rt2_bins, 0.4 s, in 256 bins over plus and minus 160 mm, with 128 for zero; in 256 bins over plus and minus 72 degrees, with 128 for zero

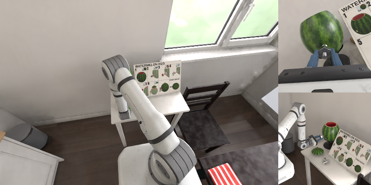R 611 163 166, 100 -1 0, -1 -94 -34, 33. Base. Head -10 50. Camera 0 137 837, 63 -11 -77, -17 -98 0

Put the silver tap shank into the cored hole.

0 132 128 128 128 128 128 255 128 128 128 128 128
